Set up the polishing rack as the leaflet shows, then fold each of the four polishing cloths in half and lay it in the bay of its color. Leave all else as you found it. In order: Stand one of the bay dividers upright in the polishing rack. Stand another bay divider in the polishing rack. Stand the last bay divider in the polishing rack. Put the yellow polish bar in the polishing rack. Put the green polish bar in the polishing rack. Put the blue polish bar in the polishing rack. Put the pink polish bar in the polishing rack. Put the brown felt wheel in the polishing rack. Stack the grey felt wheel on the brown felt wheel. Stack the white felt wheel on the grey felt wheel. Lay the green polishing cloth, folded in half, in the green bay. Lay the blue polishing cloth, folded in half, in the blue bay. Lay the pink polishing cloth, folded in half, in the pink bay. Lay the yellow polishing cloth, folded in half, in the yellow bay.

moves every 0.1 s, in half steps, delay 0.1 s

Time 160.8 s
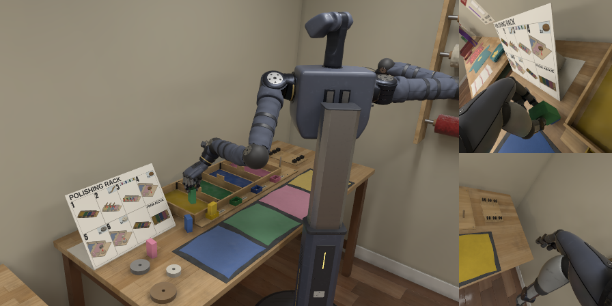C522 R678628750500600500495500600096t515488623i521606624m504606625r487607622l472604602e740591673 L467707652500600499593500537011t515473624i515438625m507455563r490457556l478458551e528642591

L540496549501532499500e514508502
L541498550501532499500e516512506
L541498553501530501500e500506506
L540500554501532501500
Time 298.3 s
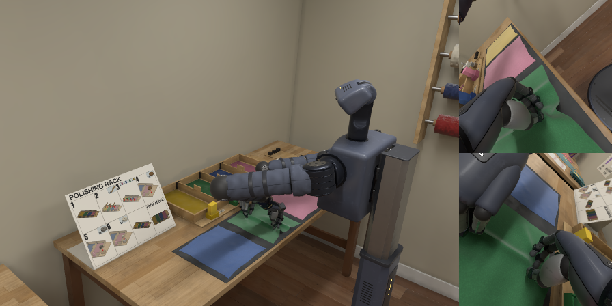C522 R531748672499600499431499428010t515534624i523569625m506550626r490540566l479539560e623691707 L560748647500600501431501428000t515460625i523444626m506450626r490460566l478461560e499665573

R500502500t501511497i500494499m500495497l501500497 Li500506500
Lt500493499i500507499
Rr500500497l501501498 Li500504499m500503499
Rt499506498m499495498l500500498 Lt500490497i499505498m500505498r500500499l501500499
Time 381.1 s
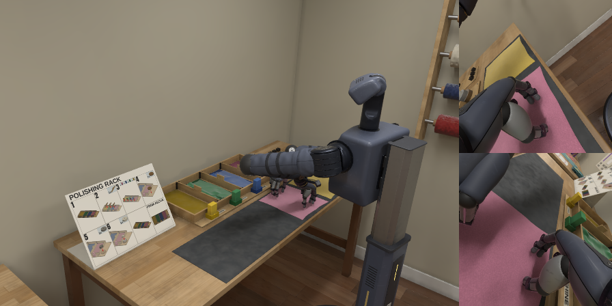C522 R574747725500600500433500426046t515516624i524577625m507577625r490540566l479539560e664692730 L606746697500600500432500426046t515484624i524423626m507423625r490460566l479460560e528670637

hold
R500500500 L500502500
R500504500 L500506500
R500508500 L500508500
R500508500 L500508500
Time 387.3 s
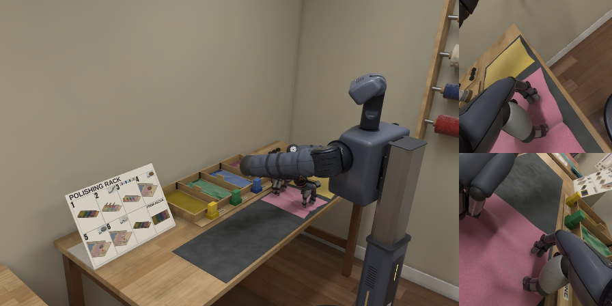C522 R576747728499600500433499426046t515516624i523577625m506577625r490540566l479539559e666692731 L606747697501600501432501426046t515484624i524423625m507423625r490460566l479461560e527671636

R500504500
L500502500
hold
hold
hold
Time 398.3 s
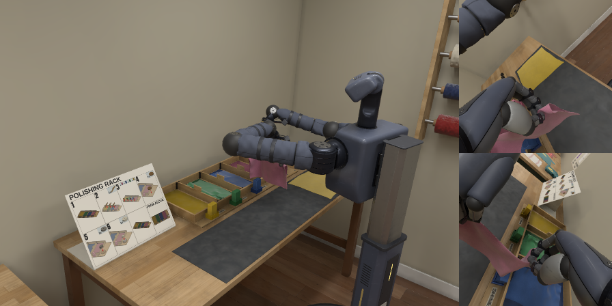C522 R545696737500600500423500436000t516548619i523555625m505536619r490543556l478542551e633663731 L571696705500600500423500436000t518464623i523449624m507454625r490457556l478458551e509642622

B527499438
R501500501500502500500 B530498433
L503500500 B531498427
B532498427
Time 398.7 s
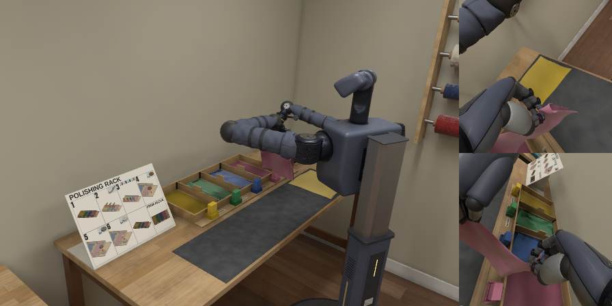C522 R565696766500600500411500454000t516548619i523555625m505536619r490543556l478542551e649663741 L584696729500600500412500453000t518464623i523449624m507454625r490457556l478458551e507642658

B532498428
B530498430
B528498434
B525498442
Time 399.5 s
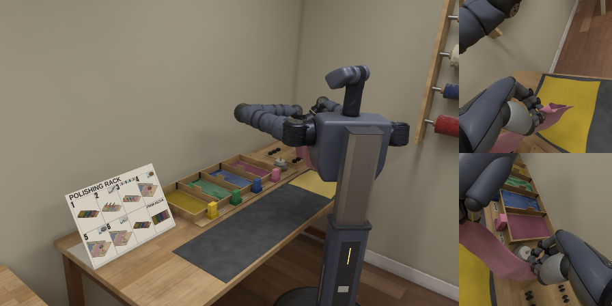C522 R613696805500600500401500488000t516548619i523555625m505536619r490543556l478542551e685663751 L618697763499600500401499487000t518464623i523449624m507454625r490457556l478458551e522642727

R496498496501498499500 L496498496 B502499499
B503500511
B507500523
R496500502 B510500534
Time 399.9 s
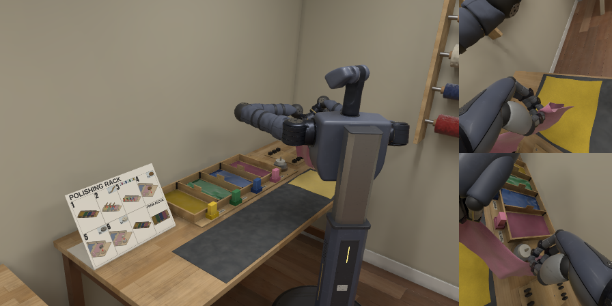C522 R610696805500600500401500485000t516548619i523555625m505536619r490543556l478542551e683662755 L616696764499600501401499485000t518464623i523449624m507454625r490457556l478458551e520642729

L497502506499500499500 B514500546
B517500556
R496500499 L496500499 B519501564
B521501571
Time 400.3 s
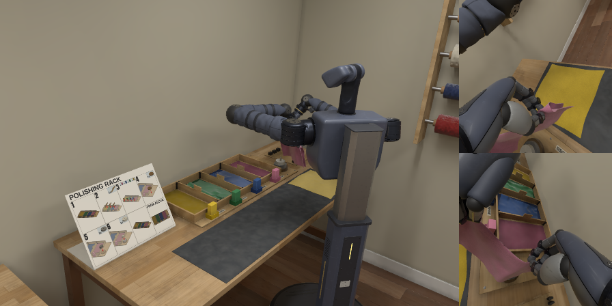C522 R589696808500600500404500472000t516548619i523555625m505536619r490543556l478542551e671662765 L600697768500600500404500473000t518464623i523449624m507454625r490457556l478458551e512642722

B523501575
B524501578
R500500500 B524502580
B524502580
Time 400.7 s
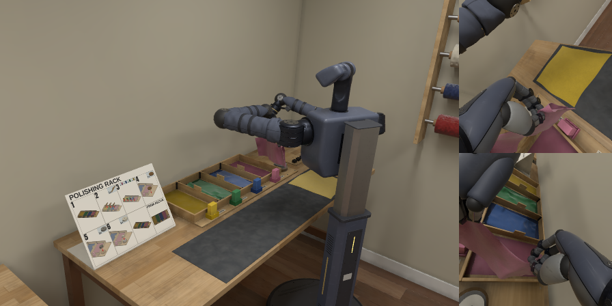C522 R553696805500600500412500452000t516548619i523555625m505536619r490543556l478542551e644662780 L573697768500600500412500452000t518464623i523449624m507454625r490457556l478458551e498642704

B523502575
Ri498489496 L500498497 B521502569
B518501562
B516501553
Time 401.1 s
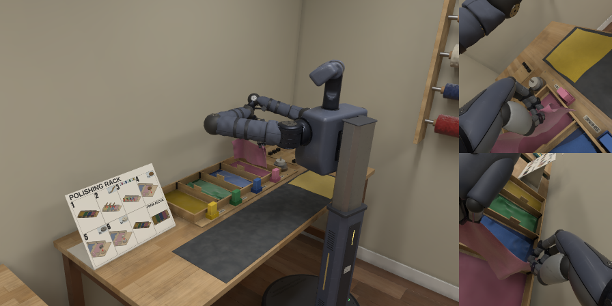C522 R517696791500600500427500432000t516548620i523555625m505536619r490543556l478542551e607662791 L545697761500600500426500432000t518464623i523449624m507454625r490457556l478458551e487642678

R504498501t502510495 B514501543
Ri498489495 B510501531
L503500503 B506501519
R504498501
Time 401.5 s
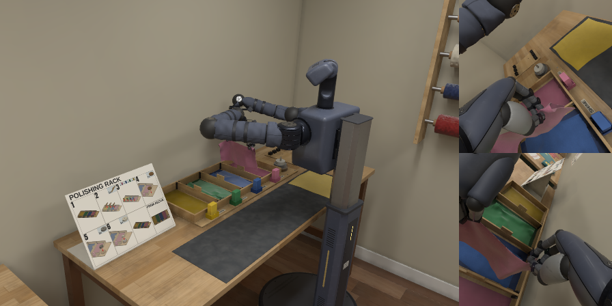C522 R503696784500600500434500425000t516548620i524555625m505536619r490543556l478542551e594662792 L534697756500600500434500425000t518464623i523449624m507454625r490457556l478458551e485642668

R506498503
R504498501499500501500
hold
hold
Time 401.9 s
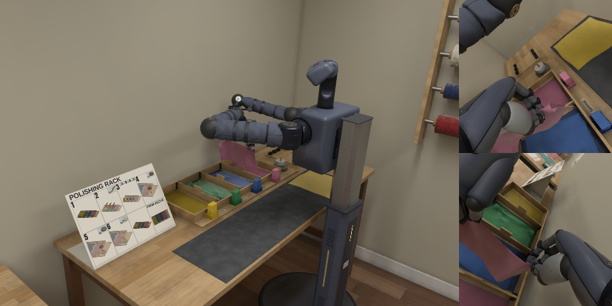C522 R503696784500600500434500425000t516548620i524554625m505536619r490543556l478542551e592663792 L534697756500600500434500425000t518464623i523449624m507454625r490457556l478458551e485642668

hold
hold
hold
B500500500
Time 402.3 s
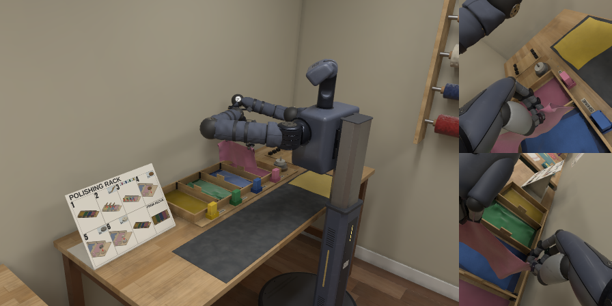C522 R503696784500600500434500425000t516548620i524554625m505536619r490543556l478542551e592663792 L534697756500600500434500425000t518464623i523449624m507454625r490457556l478458551e485642668

hold
hold
hold
hold
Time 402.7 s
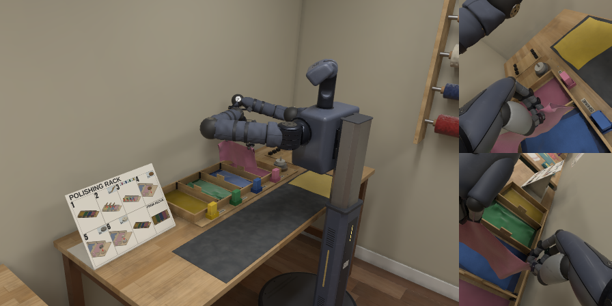C522 R503696784500600500434500425000t516548620i524554625m505536619r490543556l478542551e592663792 L534697756500600500434500425000t518464623i523449624m507454625r490457556l478458551e485642668

hold
hold
hold
hold
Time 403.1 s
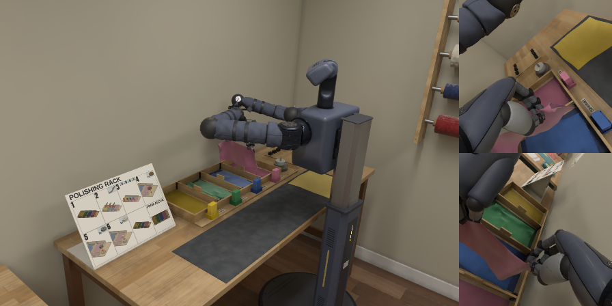C522 R503696784500600500434500425000t516548620i524554625m505536619r490543556l478542551e592663792 L534697756500600500434500425000t518464623i523449624m507454625r490457556l478458551e485642668

hold
hold
hold
hold
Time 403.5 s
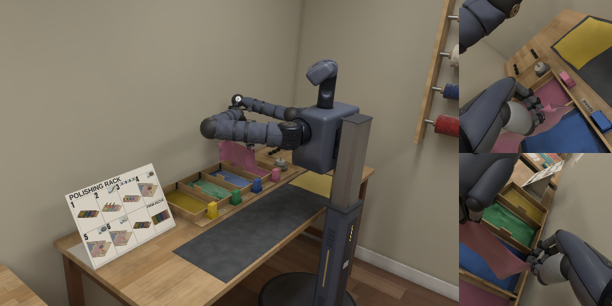C522 R503696784500600500434500425000t516548620i524554625m505536619r490543556l478542551e592663792 L534697756500600500434500425000t518464623i523449624m507454625r490457556l478458551e485642668

hold
hold
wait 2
R497506500e496510499 L499506499e500512500
R494514500 L496512499
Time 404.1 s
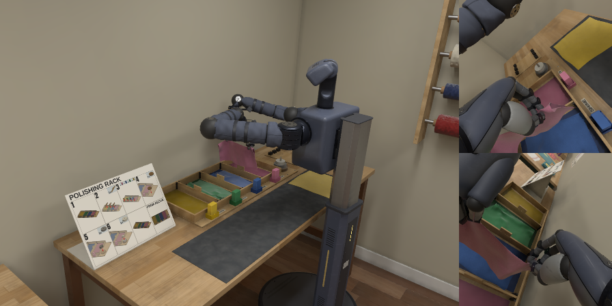C522 R503696784500600500434500425000t516548620i524554625m505536619r490543556l478542551e592663792 L534697756500600500434500425000t518464623i523449624m507454625r490457556l478458551e485642668

R492520500 L492520500
R490524499 L490526502
R491530498 L493532499
R491528498 L493530499
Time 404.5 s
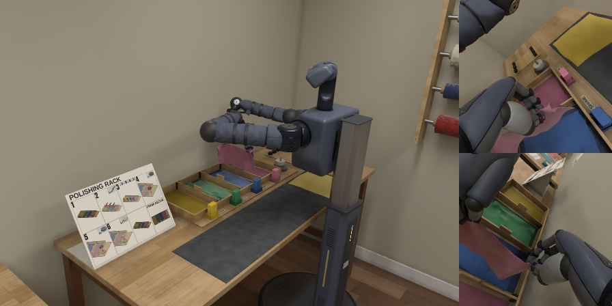C522 R501702784500600500434500425000t516548620i524554625m505536619r490543556l478542551e590665790 L532703756500600500434500425000t518464623i523449624m507454625r490457556l478458551e484647667

R493528499 L494530500
R496530502 L499530501
R500528503 L503528505
R504526504 L506526508500498500500
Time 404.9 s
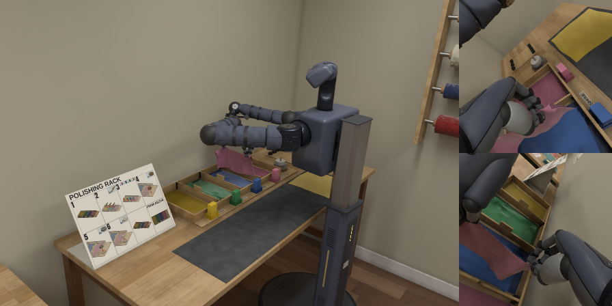C522 R500709784500600500434500425000t516548620i524554625m505536619r490543556l478542551e589668789 L532709757500600500434500425000t518464623i523449624m507454625r490457556l478458551e485650668

R508524509 L511524512
R512522513 L515520516
R514520518 L518516519e506500524
R515518519500498500500 L517514520
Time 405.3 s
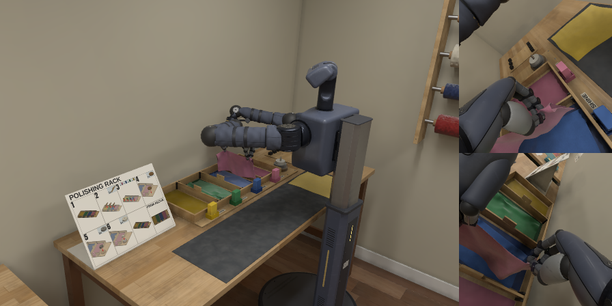C522 R501713786500600500434500425000t516548620i524554625m505536619r490543556l478542551e591670789 L534714760500600500434500425000t518464623i523449624m507454625r490457556l478458551e485652671

R517518520 L517512520
R517518520 L517512520
R517514520 L517512520
R515514519 L518514519
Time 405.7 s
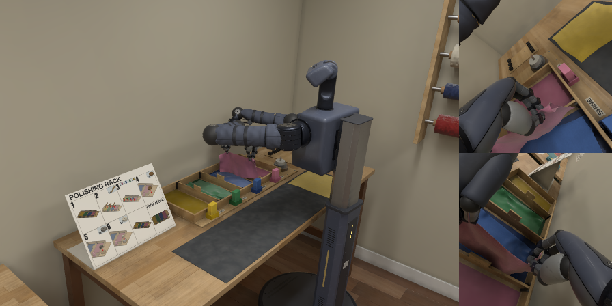C522 R505718791500600500435500424000t516548620i524554625m505536619r490543556l478542551e594672791 L538717765500600500434500425000t518464623i523449624m507454625r490457556l478458551e488654678

R515516519 L517518517
R517518520 L517520517
R517520520 L514522515501498501500
R515522516 L512522513
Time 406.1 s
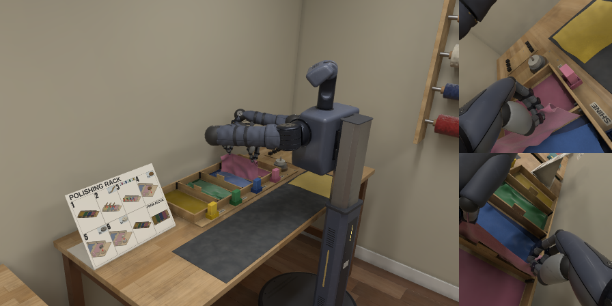C522 R509722796500600500435500424000t516548620i524554625m505536619r490543556l478542551e596674792 L541721769500600500435500424000t518464623i523449624m507454625r490457556l478458551e490656683

R514522515 L512522513
R512522516 L514522515
R511524515 L512524513
R511526512 L513526512e508510518
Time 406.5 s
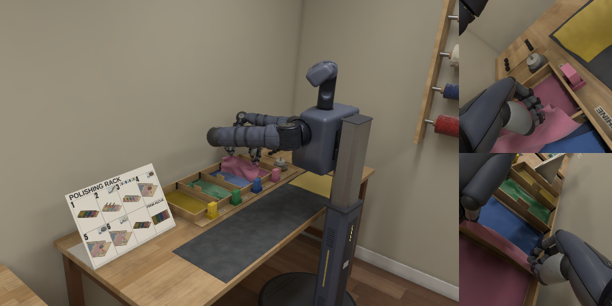C522 R511726799500600500435500424000t516548620i524554625m505536619r490543556l478542551e598675792 L544726772500600500435500424000t518464623i523449624m507454625r490457556l478458551e491659686

R509526511 L511528512e509510516
R509526511 L508526509e509514514
R506528508 L508526509e509516511
R507532507 L508528509e509518511
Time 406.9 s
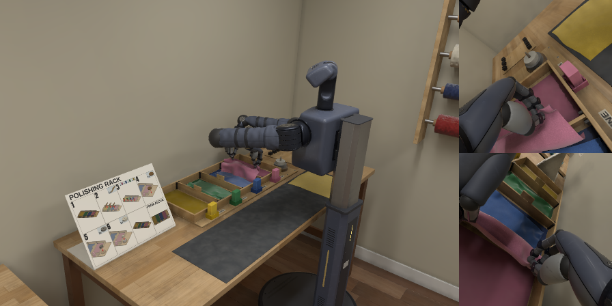C522 R513732801500600500435500424000t516548620i524554625m505536619r490543556l478542551e598677792 L546732774500600500435500424000t518464623i523449624m507454625r490457556l478458551e493661689

R506528508 L506528511e511516512
R507528507500498500500 L506530508500498500500e510516509
R507526507 L506528508e510516509
R510526507 L508526509e511516512
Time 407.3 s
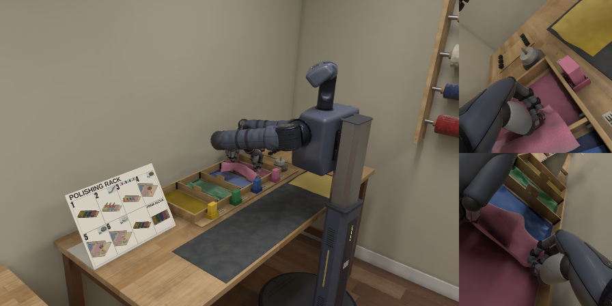C522 R515739803500600499435500424000t516548620i524554625m505536619r490543556l478542551e597679791 L547738777500600500436500423000t518464623i523449624m507454625r490457556l478458551e496665692

R512524511 L509526511e512516513
R514522515 L512522513
R515516516 L517516517
R517512517 L520510520
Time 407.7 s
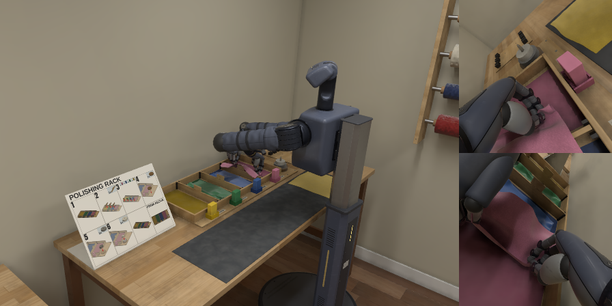C522 R518744806500600499436499424000t516548620i524554625m505536619r490543556l478542551e598680790 L550744780500600500436500423000t518464623i523449624m507454625r490457556l478458551e499669696

R517506523 L520504523
R518504524 L521502524
R520502526 L523502523
R521502524 L523502523
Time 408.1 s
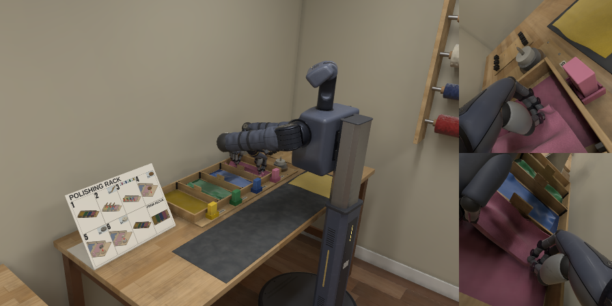C522 R522745811500600499435499424000t516548620i524554625m505536619r490543556l478542551e599680791 L555745785500600500436500423000t518464623i523449624m507454625r490457556l478458551e503671701

R524502524 L520502523
R523502523 L517500520
R515502519 L514500518
R509500514 L508502512501498499500
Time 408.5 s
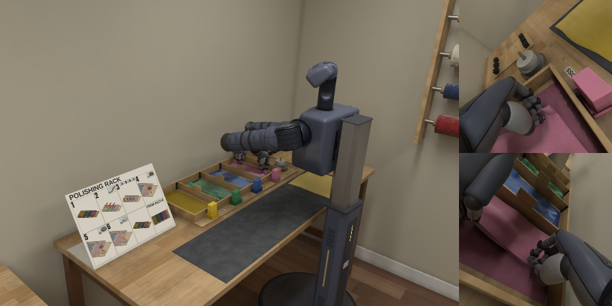C522 R526746816500600499435499424000t516548620i524554625m505536619r490543556l478542551e600679793 L558745789500600500436500423000t518464623i523449624m507454625r490457556l478458551e507672705

R503500505501498499500 L503502505
L501500501
hold
hold
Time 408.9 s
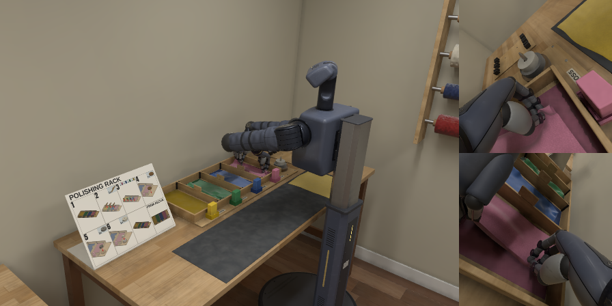C522 R527746817500600500436500423000t516548620i524554625m505536619r490543556l478542551e599678792 L559745791500600500436501423000t518464623i523449624m507454625r490457556l478458551e508673706

hold
R504500501 L500500497
R507498504 L501500496e499492501
R510500504 L501500496
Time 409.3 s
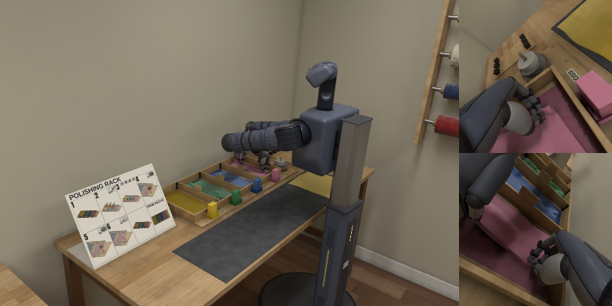C522 R528746817501600500436500423000t516548620i524554625m505536619r490543556l478542551e600678793 L559746790500600500436501423000t518464623i523449624m507454625r490457556l478458551e508673706

R510500504 L501500496
R507500501
hold
hold
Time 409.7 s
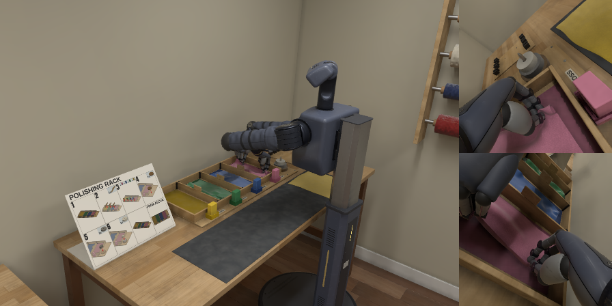C522 R529746818500600500436500423000t516548620i524554625m505536619r490543556l478542551e602679794 L560745790500600501436501423000t518464623i523449624m507454625r490457556l478458551e507671706

hold
R500500500t501508496i498491496m500501500r500500501 Lt499481493i499507497m498508495r500500501
Rt500497501i499499499m501512504r500499502l501498502 Lt498491497i500499499m499499498r500502503l500500502
Rt499485504i500508500m500522505r500498505l500499504 Lt497503500i501490501m500485500r500502505l501503505
Rt499481505i500511501m501524506r500498509l500498505 Lt497508501i501487501m501481501r500502508l501502505
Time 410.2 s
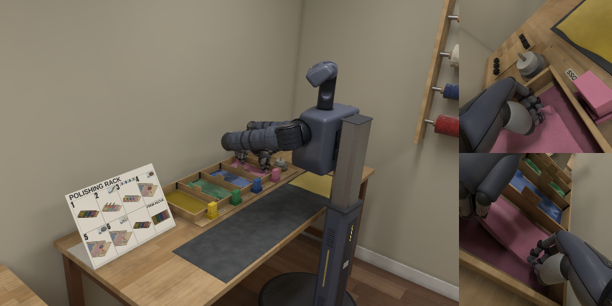C522 R529746818500600500436500423000t517547620i524556624m505542620r490542558l479540553e602679794 L559746790500600500436501423000t517462622i523445624m506451624r490459559l478459553e507671706

Rt498480505l500499504 Lt497511502i501487501m500481501l500501503
Rt499490502m501512502l500500502 Lt499507502i500493501m500491501r500500504l500500502
Rr500500502l500500502 Li500498500m500498500r500500502l500501502
Rm500506501 Li500501500l501501503
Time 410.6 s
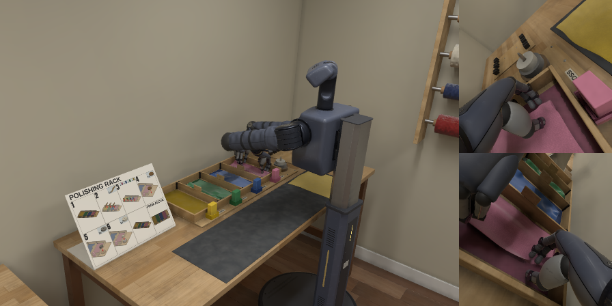C522 R529746818500600500436500423021t515528625i524566626m506563625r490541566l478540557e602679794 L559746790500600500436501423024t515472625i524433625m506434625r490460565l478461557e507671706

Rm500504501l500500502 Lm500501500l500500502
hold
Rl501500502
R500498500 L500498500
R501496499 L500496500
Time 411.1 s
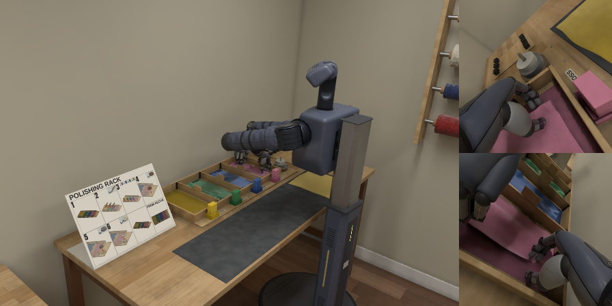C522 R529746818500600500436500423023t515528625i524566626m506567626r490541566l479540559e602679794 L559746790500600500436501423023t515472625i524435625m506434625r490460566l478461559e507671706

R501492499 L500494500
R503488500m500499500 L500490500
R503482500 L500484500
R501478499m500498500 L500476500
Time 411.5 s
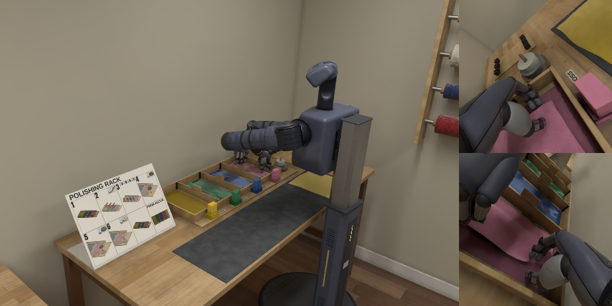C522 R529744818500600500436500423023t515528625i524566626m506567626r490541566l479539560e604680795 L559744790500600500436501423022t515472625i524435625m506434625r490460566l478461559e507671706

R500474497e518496516 L501472501
R499468499e519492517 L500466500
R500460500e515490513 L500458500
R500450497e513486512 L500448500
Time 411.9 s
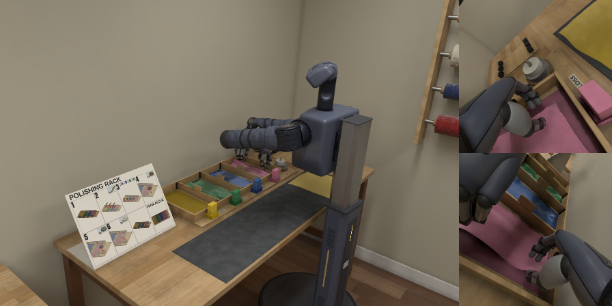C522 R529739817500600500436501423023t515528625i524566626m506565626r490541566l479539560e608679798 L560738790500600500436501423022t515472625i524435625m506434625r490460566l478461559e505668706

R497440492 L501442496
R494430489 L498432493
R491422486 L497420495e486450495
R489420485 L495420493
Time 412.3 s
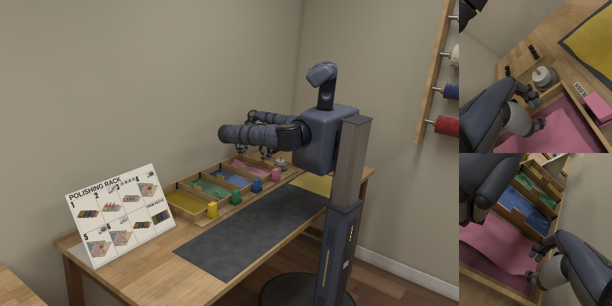C522 R529723816500600500436500423023t515528625i524566626m506565626r490541566l479539560e611674802 L559723789500600501436501423022t515472625i524435625m506434625r490460566l478461559e502657704

R488424487 L495428490
R490446491 L497450492
R494476495 L497478497
R499496499 L500496500
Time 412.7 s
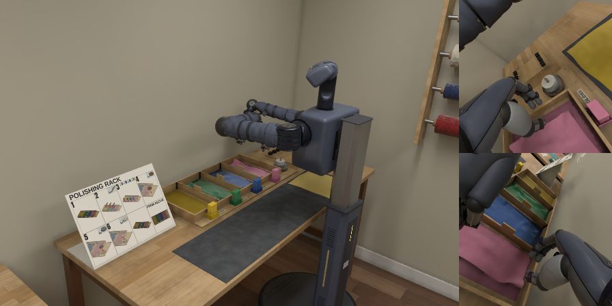C522 R526709813500600500436500423023t515528625i524566626m506565626r490541566l479539560e610669803 L558709787500600501436501423022t515472625i524435625m506434625r490460566l478461559e500651703

hold
hold
B497500498
B488500492
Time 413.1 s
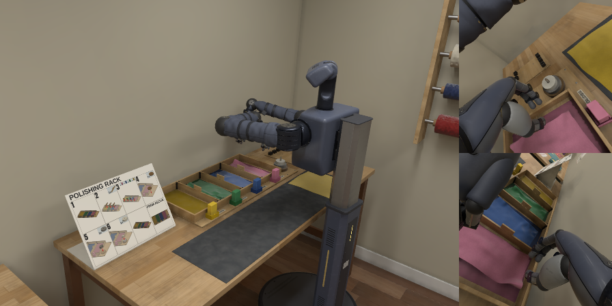C522 R526709813500600500436500423023t515528625i524566626m506565626r490541566l479539560e610669803 L558709788500600500436501423022t515472625i524435625m506434625r490460566l478461559e500651703

B475500484
B462501476
R511492494 L511494494 B452501470
B445502466
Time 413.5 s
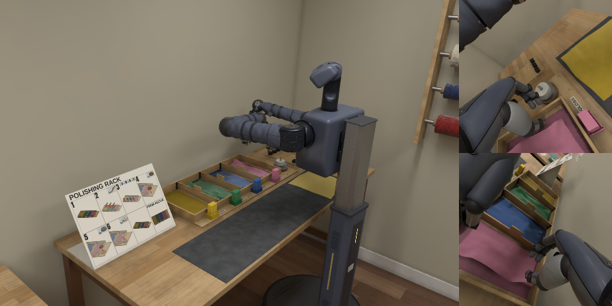C522 R538710811501600499433500426023t515528625i524566626m506565626r490541566l479539560e622669795 L569710784501600500433501426022t515472625i524435625m506434625r490460566l478461559e508651701

R507494493 B440502463
B438502462
B441502464
R496502502500502500500 B446502466
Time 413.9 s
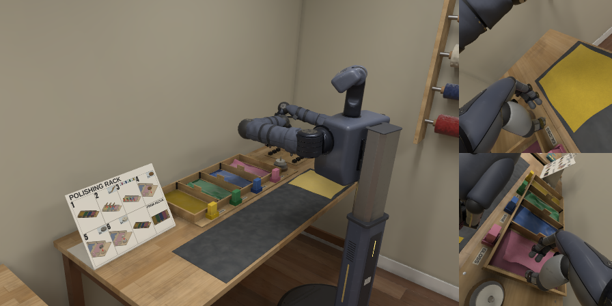C522 R572709798500600500425500434023t515528625i524566626m506565626r490541566l479539560e652670775 L600709768500600500425501434022t515472625i524435625m506434625r490460566l478461559e528651694

B453501472
R499500501500500500500 B463501478
B476501485
R495504503 L493504505 B489500493
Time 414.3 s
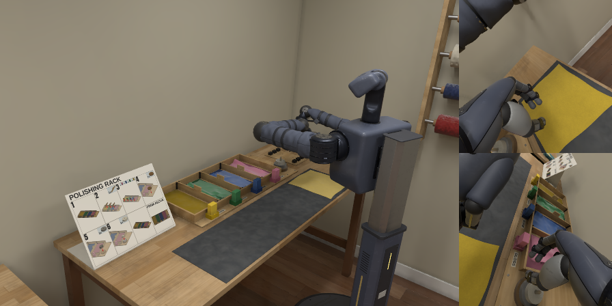C522 R599709785500600500418500442023t515528625i524566626m506565626r490541566l479539560e678670754 L624709752500600501419501442022t515472625i524435625m506434625r490460566l478461559e546651686

hold
hold
hold
hold
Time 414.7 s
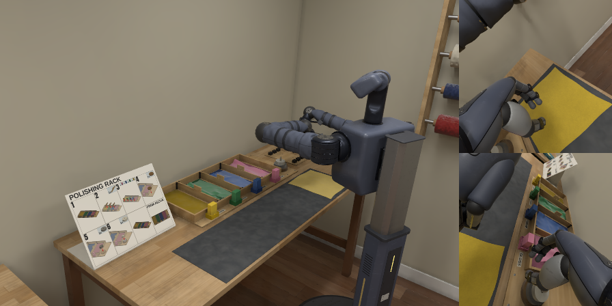C522 R599710785500600500418500443023t515528625i524566626m506565626r490541566l479539560e678670753 L623710752501600500419501442022t515472625i524435625m506434625r490460566l478461559e546651685

R510502495t500498500i500502500m500502500 L511502497t500502499i500498500m500498500
R515510495500498500500t500490500i500510500m500511500 L517510499500498500500t500510499i500489500m500489500
R522518496500494500500t500489500i500511500m500512500 L526516501500494500500t500511500i500488500m500488500
R527522497500492500500 L537518501500494500500m500491500
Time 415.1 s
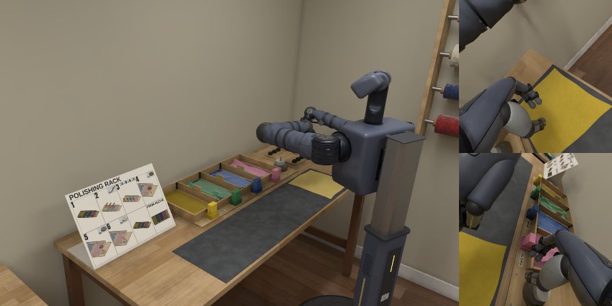C522 R601710784500600500418500442028t515525625i524568626m506568626r490541566l479539560e680671753 L626710752501600500419501441028t515474624i524432625m507432625r490460566l478461559e547652686

R532524494500494500500 L541520499500494500500
R532526491500494500500 L538522499500494500500t500502500
R529530494500494500500 L538524499500494500500
R525530496500494500500 L537526501500494500500
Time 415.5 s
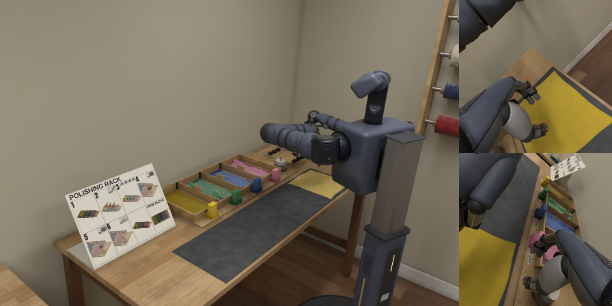C522 R609717783500600500422500437045t515517625i524577626m506577626r490541566l479539560e687676753 L635716752500600500422500437046t515483625i524423625m507423625r490460566l478461559e554654690

R524530494500494500500 L536528502500492500500
R522530493500492500500 L535528499500492500500
R522532496500492500500 L534530498501494501500e526510513
R521532497500494500500 L530532500501494501500
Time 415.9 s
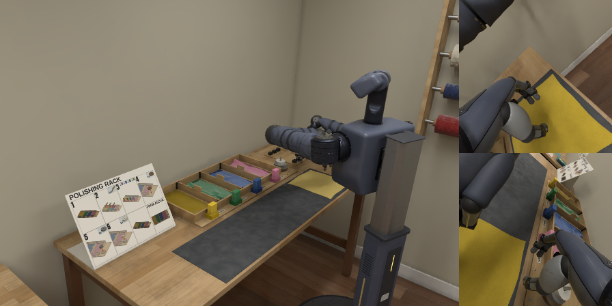C522 R614723782500600501425500433045t515517625i524577626m506577626r490541566l479539560e690679752 L643722752500600500426500433046t515484624i524423625m507423625r490460566l478461559e560657694

R518534498499494499500 L527534500501494499500e523534504
R515534498500494500500 L527536500501494499500e521550497
R512538495500494500500 L521536500500494500500e522556493
R512538495500494500500 L518536500500494500500e521558492
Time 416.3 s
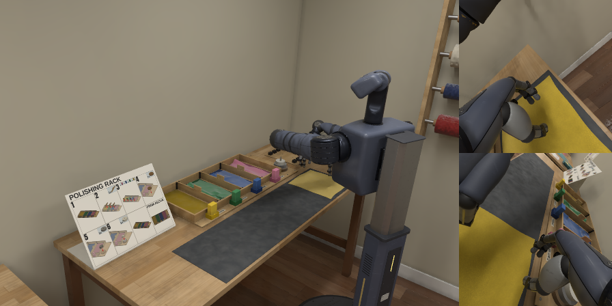C522 R618731781500600500429500430045t515517625i524577626m506577626r490541566l479539560e692682750 L649730752500600500429500430046t515484624i524423625m507423625r490460566l478461559e565667694

R508538497500494500500 L514540502501494501500e521558489
R507540495500494500500 L513544501501494501500e520558486
R504538496500492500500 L510544501500494500500e520556483
R505538497500492500500 L506544500500494500500e519554479
